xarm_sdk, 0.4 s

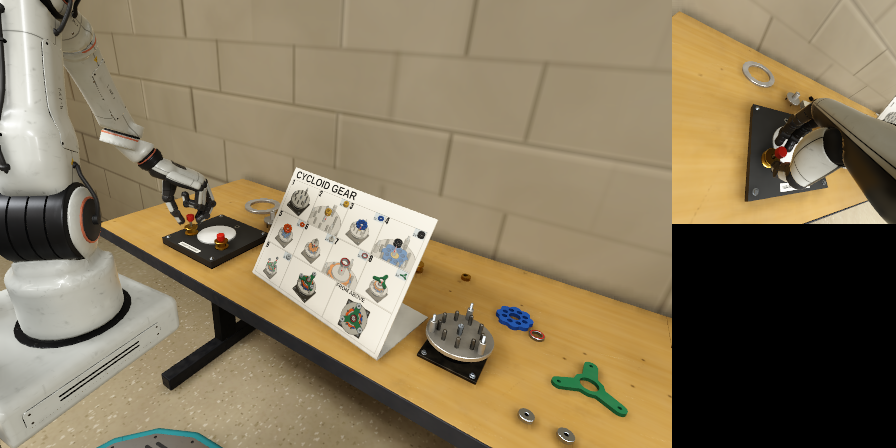R 506 204 78, 0 0 -100, 82 -57 0, 28, tips 21 42 176, 34 92 178, 9 90 177, -14 59 85, -31 57 77. Base. Camera -213 -624 565, 81 39 -43, 46 -89 5
arm.set_servo_cartesian([506.1, 203.8, 77.6, 180.0, 0.1, 55.1])
arm.set_gripper_position(175)
arm.move_thumb(20.9, 41.6, 176.3)
arm.move_index(34.0, 91.6, 178.3)
arm.move_middle(9.0, 90.3, 177.2)
arm.move_ring(-14.1, 58.8, 85.1)
arm.move_little(-30.8, 56.8, 77.0)
base.move(0.0, 0.0, 0.0)

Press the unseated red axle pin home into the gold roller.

arm.set_servo_cartesian([514.4, 199.0, 104.7, 179.9, 0.0, 55.0])
arm.set_gripper_position(181)
arm.move_thumb(21.1, 41.7, 176.2)
arm.move_index(34.0, 91.9, 178.6)
arm.move_middle(9.0, 91.6, 177.7)
arm.move_ring(-14.1, 57.7, 92.9)
arm.move_little(-30.0, 55.6, 83.0)
